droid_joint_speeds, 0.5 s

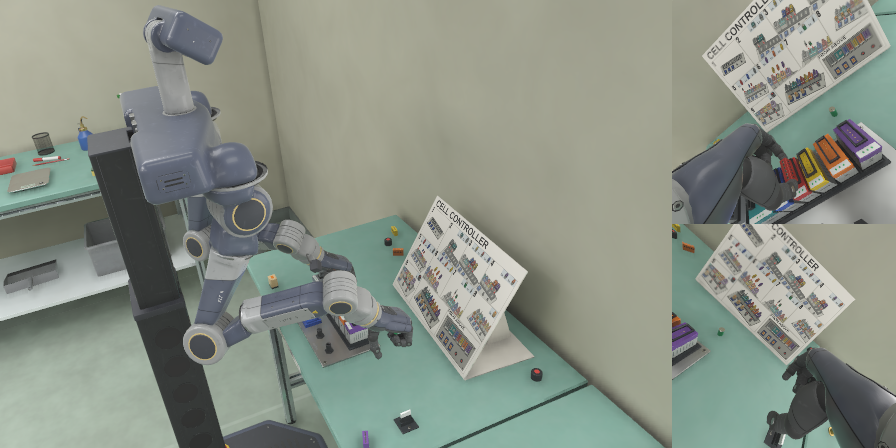R joints -7 -19 42 122 34 -76 -34, 328 -319 142, 1 0 -100, 100 9 1, 32, tips 15 14 124, 15 79 125, 6 44 74, -10 40 66, -21 39 59. L joints -8 -7 -44 104 -34 -76 52, 335 -12 89, 1 0 -100, -100 0 -1, 17, tips 15 -25 124, 15 -68 125, 7 -45 62, -10 -43 56, -22 -42 51. Torso joints 681. Base. Camera -68 -1171 986, 29 82 -49, 92 -38 -9

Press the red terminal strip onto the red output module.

[0.00, 0.00, 0.00, 0.00, 0.00, 0.00, 0.00, 0.67, 0.000, 0.000, 0.000, 0.000, 0.000, 0.000, 0.000, 0.000, 0.000, 0.000, 0.000, 0.000, 0.000, 0.000, 0.000, -0.01, 0.02, -0.01, 0.04, 0.01, -0.06, -0.02, 0.79, -0.004, 0.047, 0.012, -0.006, -0.045, 0.013, 0.000, 0.000, 0.000, 0.000, 0.000, 0.000, 0.000, 0.000, 0.000, 0.000, 0.000, 0.000, 0.000]
